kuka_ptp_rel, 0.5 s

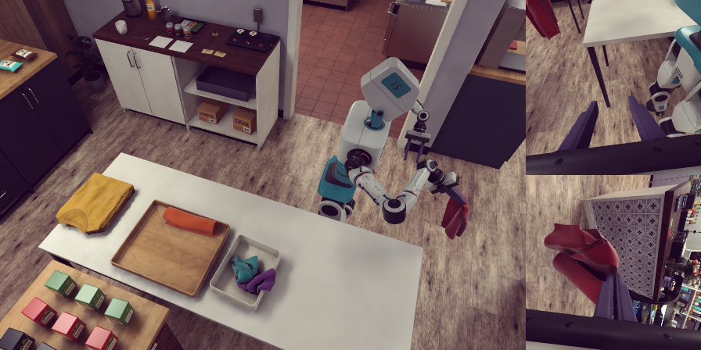R joints 112 52 -98 129 -128 78 172, 547 -188 354, 82 0 -58, 58 0 82, 3. L joints 53 88 -77 119 131 -50 -83, 332 214 138, 4 -77 -64, -100 -5 0, 57. Torso joints 404. Base. Camera 66 -1428 1721, -24 59 -77, 93 37 -1

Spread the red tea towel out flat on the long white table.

R: PTP_REL {A1 0.07, A2 0.03, A3 0.04, A4 0.17, A5 0.03, A6 0.12, A7 0.07}
R: GRIP(0.0)
L: PTP_REL {A1 -0.02, A2 0.15, A3 -0.01, A4 0.14, A5 0.04, A6 0.07, A7 -0.08}
SET_base({forward 99.8, left 0.0, turn_left -0.01})
